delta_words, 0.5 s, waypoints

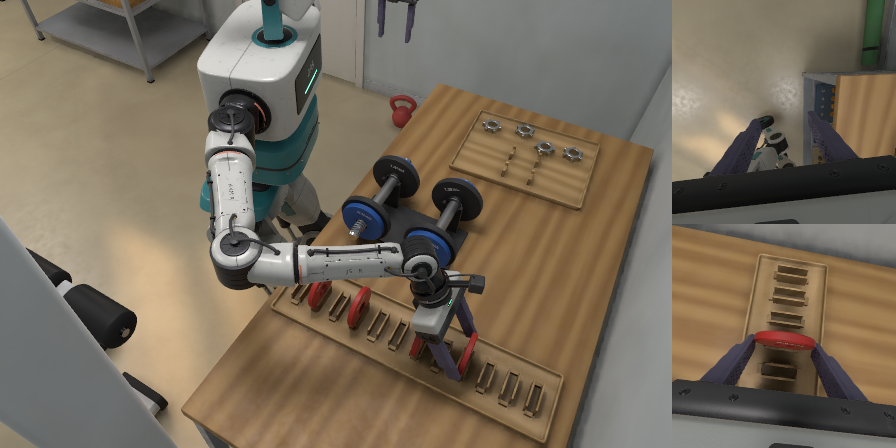R 231 929 464, 40 89 -22, -49 0 -87, 88. L 167 830 1474, 0 100 0, 91 0 -41, 75. Base. Camera 988, -1 76 65, 100 1 0

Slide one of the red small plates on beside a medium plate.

R left 6 up 92 away 12 ccw 4 close 10 L left 1 away 1 tipaway 0 B500500500
